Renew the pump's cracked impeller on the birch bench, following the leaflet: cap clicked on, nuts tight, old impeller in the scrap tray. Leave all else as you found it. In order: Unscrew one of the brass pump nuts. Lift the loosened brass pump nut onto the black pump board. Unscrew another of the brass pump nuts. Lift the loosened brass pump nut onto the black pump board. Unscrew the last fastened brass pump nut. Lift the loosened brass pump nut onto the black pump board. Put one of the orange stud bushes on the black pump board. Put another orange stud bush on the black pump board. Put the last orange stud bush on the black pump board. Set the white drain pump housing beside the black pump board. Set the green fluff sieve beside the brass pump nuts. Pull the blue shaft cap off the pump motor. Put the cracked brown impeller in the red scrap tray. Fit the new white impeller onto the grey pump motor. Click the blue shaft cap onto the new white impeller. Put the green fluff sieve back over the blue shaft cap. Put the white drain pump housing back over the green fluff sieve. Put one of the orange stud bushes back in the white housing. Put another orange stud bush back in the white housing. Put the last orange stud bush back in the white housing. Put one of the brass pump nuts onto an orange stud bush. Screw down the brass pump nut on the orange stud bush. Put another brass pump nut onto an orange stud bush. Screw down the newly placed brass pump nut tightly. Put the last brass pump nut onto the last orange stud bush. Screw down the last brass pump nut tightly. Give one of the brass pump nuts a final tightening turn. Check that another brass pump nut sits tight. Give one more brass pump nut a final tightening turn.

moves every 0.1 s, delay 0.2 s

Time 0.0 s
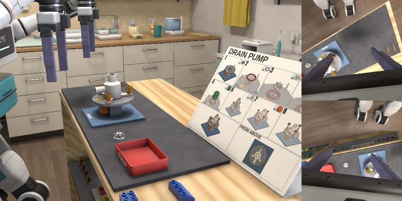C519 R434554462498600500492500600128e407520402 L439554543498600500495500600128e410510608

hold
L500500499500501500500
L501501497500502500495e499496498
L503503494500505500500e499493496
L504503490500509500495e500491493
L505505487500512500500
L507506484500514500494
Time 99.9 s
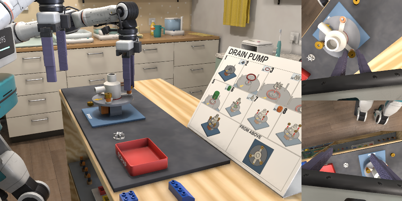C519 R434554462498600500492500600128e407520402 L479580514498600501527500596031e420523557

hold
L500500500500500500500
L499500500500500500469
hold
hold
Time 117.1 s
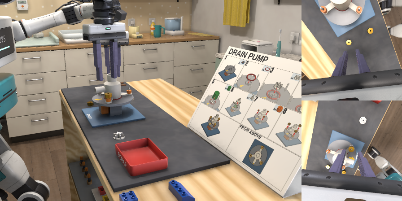C519 R467565493501600498420500440037e412491440 L465577548500600498400500496028e414517606

R500507501500518500500
R500507500501518500500e502503497
R500507500500518500500
R500507500500516500500
R500506500500514500500
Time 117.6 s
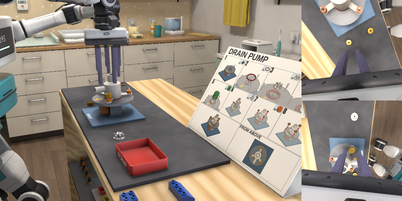C519 R467569493500600499404500472035e412492441 L465577548500600498400500496028e414517606

R500504499500510500500
R500503500500505500500
R500501500500502500500
hold
hold
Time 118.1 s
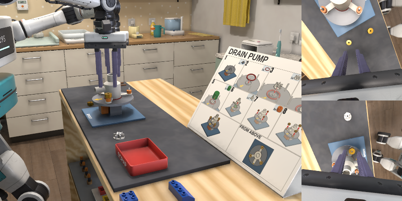C519 R467571492500600498400500491035e412492441 L465577548500600498400500496028e414517606

R500501500500502500500
R500502500500503500500
R500505500500505500500
R500507500500509500503
R501509500500512500500
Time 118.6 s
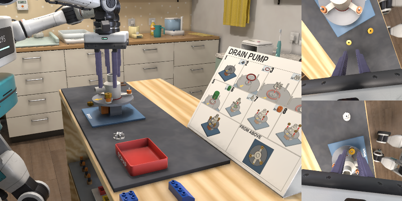C519 R467572492500600498400500495035e412492441 L465577548500600498400500496028e414517606

R501510500500514500500
R500511500500515500495
R499511500500514500500
R499509500500512500500
R500507500500510500505
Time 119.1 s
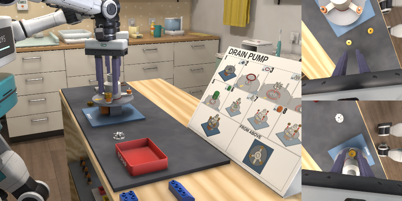C519 R467577492499600498402500520038e413492442 L465577548500600498400500496028e414517606

R500504500500507500500
R500502500500504500500
R500501500
hold
hold
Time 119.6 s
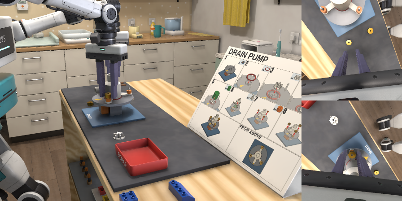C519 R466580492499600498406500534033e413492443 L465577548500600498400500496028e414517606

R500500500500500500467
R499500500
hold
hold
hold
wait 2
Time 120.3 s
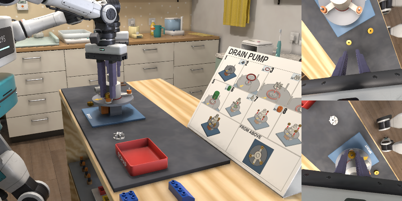C519 R466580492499600498406500534024e413492443 L465577548500600498400500496028e414517606

R500500499500497500500
R500500499500494500500
R500500499500491500500
R499500499500487500500
R499500499500483500500
R499500499500480500500
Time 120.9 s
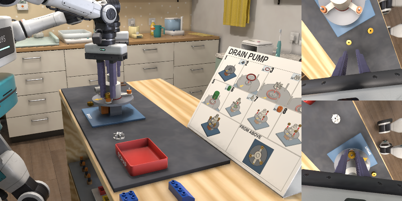C519 R466580492500600498403500523024e413493443 L465577548500600498400500496028e414517606

R499499499500474500500
R499499499500468500500
R499499499500459500500
R499499499500452500500
R499499499500449500500
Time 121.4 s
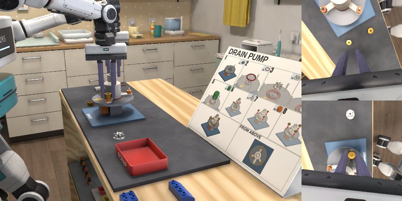C519 R467580493500600498404500473024e415495440 L465578548500600498400500496028e414517606

R499499499500448500500
R499499499500448500500
R500499499500448500500
R499499499500448500500
R499499499500448500500
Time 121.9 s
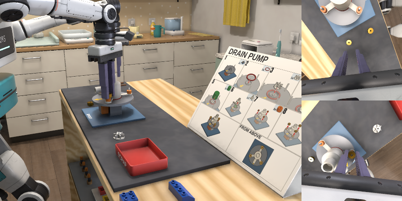C519 R467580494502600499469500405024e418501436 L465577548500600498400500496028e414517606

R499499499500448500500e502507496
R499499499500448500500
R499499499500449500500
R499499499500449500500
R500499499500448500500
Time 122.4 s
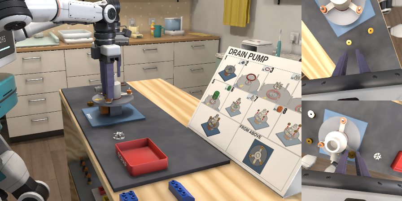C519 R465580495501600501563500422024e419506434 L465578548500600498400500496028e414518606

R500499499500448500500e502505499
R500499499500448500500
R500499499500448500500
R500499499500449500500
R500500499500449500500
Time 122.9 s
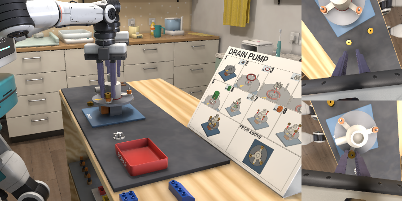C519 R464580494500600502599500510024e421511432 L465577548500600498400500496028e414517606

R500499499500448500500
R500499499500448500500e501503499
R499499499500449500500
R499499499500449500500
R499499499500448500500
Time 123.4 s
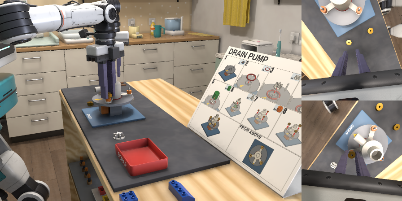C519 R464580492498600501546500589024e422515431 L465577548500600498400500496028e414517606

R500499499500449500500
R500499499500454500500
R500499499500461500500e500501500
R500499499500471500500
R500499499500481500500
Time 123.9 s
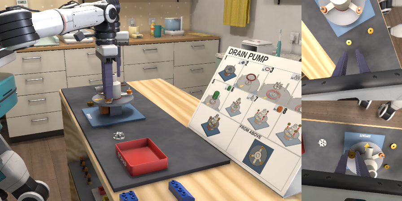C519 R465580491498600499456500590024e423518431 L465578548500600498400500496028e414517606

R500499499500491500500
hold
hold
R500499499500500500514
R500499499500500500507
hold
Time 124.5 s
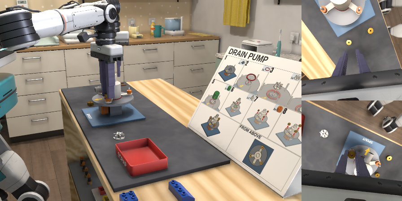C519 R465580491499600499435500576024e423519431 L465577548500600498400500496028e414517606

hold
hold
hold
R499500500500501500500
R499500500500504500500
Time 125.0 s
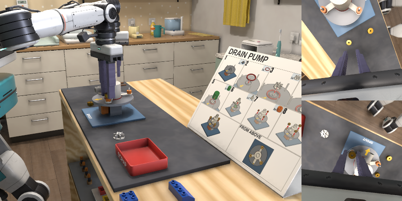C519 R465580491499600499435500576031e423519431 L465577548500600498400500496028e414517606

R500500500500509500500
R500500501500518500500
R500500501500527500500
R500500500500535500500
R500500499500542500500
